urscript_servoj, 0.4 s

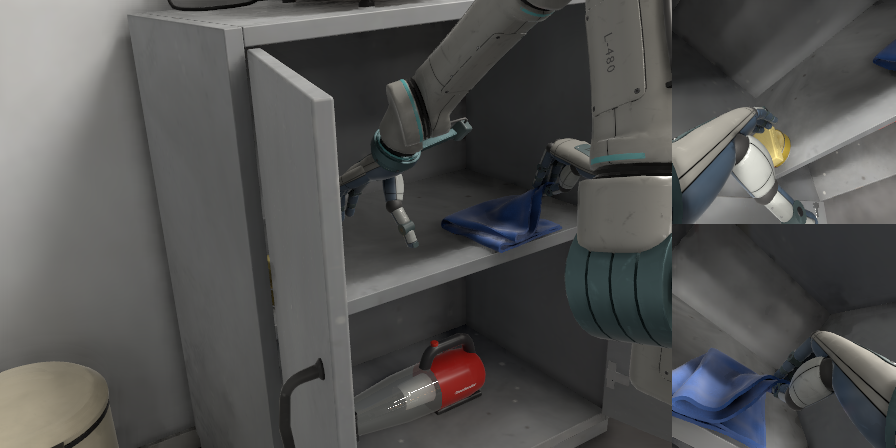R joints 149 3 -16 134 -31 76 -12, 556 -303 89, 66 -7 -75, 74 -10 67, 1, tips 14 36 123, 21 52 120, 4 51 125, -12 48 120, -28 50 106. L joints 165 -18 11 113 11 -15 18, 551 77 116, 0 0 -100, -100 -1 0, 93, tips 15 25 115, 22 -118 109, 4 -120 113, -13 -121 110, -29 -115 88. Torso joints 377. Camera -177 673 492, 76 -54 -36, -60 -80 -7
servoj([2.5920, 0.0541, -0.2759, 2.3324, -0.5451, 1.3294, -0.2161]) # right
rq_move(253) # right
set_thumb([0.014, 0.036, 0.123]) # right
set_index([0.021, 0.052, 0.120]) # right
set_middle([0.004, 0.051, 0.125]) # right
set_ring([-0.012, 0.048, 0.120]) # right
set_little([-0.028, 0.050, 0.106]) # right
servoj([2.8719, -0.3092, 0.1839, 1.9644, 0.1907, -0.2670, 0.3122]) # left
rq_move(0) # left
set_thumb([0.015, 0.025, 0.115]) # left
set_index([0.022, -0.118, 0.109]) # left
set_middle([0.004, -0.120, 0.113]) # left
set_ring([-0.013, -0.121, 0.110]) # left
set_little([-0.029, -0.115, 0.088]) # left
set_torso([0.377])

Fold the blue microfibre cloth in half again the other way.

servoj([2.6236, 0.0465, -0.2709, 2.3425, -0.5307, 1.3003, -0.2083]) # right
rq_move(255) # right
set_thumb([0.017, 0.056, 0.115]) # right
set_index([0.021, 0.045, 0.118]) # right
set_middle([0.005, 0.043, 0.121]) # right
servoj([2.8729, -0.3090, 0.1840, 1.9655, 0.1905, -0.2666, 0.3120]) # left
set_thumb([0.015, 0.026, 0.114]) # left
set_index([0.022, -0.119, 0.109]) # left
set_ring([-0.013, -0.122, 0.109]) # left
set_little([-0.028, -0.115, 0.088]) # left
